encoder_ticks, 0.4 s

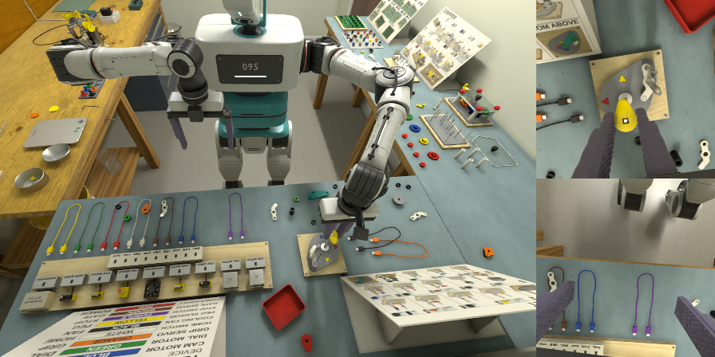R joints 111 39 -85 118 -67 98 -99, 350 -129 253, 0 0 -100, 0 100 0, 128. L joints 104 27 -113 61 109 -82 34, 593 234 138, 0 0 -100, 6 -100 0, 27. Torso joints 364. Base. Camera 865 25 782, -59 4 -81, 3 100 2
3315,2488,1078,3386,1290,3162,925,128,3235,2360,762,2747,3291,1112,2430,27,364,0,0,2048

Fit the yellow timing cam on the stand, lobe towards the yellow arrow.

3314,2488,1078,3385,1289,3162,925,128,3196,2361,762,2749,3271,1146,2434,1,364,0,0,2048
